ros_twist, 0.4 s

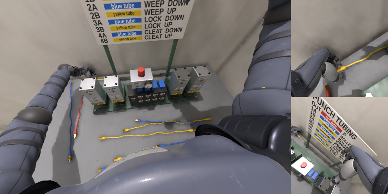R 461 -218 528, 0 0 -100, 100 0 0, 72, tips 15 -12 123, 15 106 124, 6 43 74, -10 40 66, -21 39 60. L 744 199 28, -2 -21 -98, -96 26 -4, 17, tips 15 -24 124, 15 -69 125, 6 -44 74, -10 -40 66, -22 -39 60. Base. Camera 116 -21 600, 50 -16 -85, -30 -95 0

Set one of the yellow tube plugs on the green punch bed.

right_twist: {linear: {x: 0.000, y: 0.000, z: 0.000}, angular: {x: 0.00, y: 0.00, z: 0.00}}
right_gripper: {position: 0.071}
right_thumb: {thumb_x: 0.000, thumb_y: 0.000, thumb_z: 0.000}
right_index: {index_x: 0.000, index_y: 0.000, index_z: 0.000}
right_middle: {middle_x: 0.000, middle_y: 0.000, middle_z: 0.000}
right_ring: {ring_x: 0.000, ring_y: 0.000, ring_z: 0.000}
right_little: {little_x: 0.000, little_y: 0.000, little_z: 0.000}
left_twist: {linear: {x: 0.002, y: -0.001, z: -0.027}, angular: {x: 0.00, y: 0.00, z: -0.02}}
left_gripper: {position: 0.017}
left_thumb: {thumb_x: 0.000, thumb_y: 0.000, thumb_z: 0.000}
left_index: {index_x: 0.000, index_y: 0.000, index_z: 0.000}
left_middle: {middle_x: 0.000, middle_y: 0.000, middle_z: 0.000}
left_ring: {ring_x: 0.000, ring_y: 0.000, ring_z: 0.000}
left_little: {little_x: 0.000, little_y: 0.000, little_z: 0.000}
cmd_vel: {linear: {x: 0.000, y: 0.000}, angular: {z: 0.000}}
